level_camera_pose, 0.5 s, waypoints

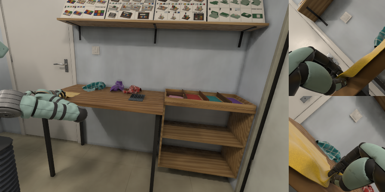R -608 341 1046, 10 75 65, 11 -66 75, 0, tips 8 37 102, 16 41 105, 3 46 105. L -812 351 1047, 13 57 81, -8 82 -57, 0, tips 13 -35 103, 17 -47 105, 3 -48 105. Base. Camera 1158, 2 27 96, 100 -6 0
R348585512510575565511434575000t500500500i500500500m500500500 L297588512513557581492582443000t500500500i500500500m500500500 B500500500

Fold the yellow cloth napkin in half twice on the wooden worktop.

R348585510t507514494i501490495m500494497 L296587512512560579491580440000t502483492i499512495m501506497
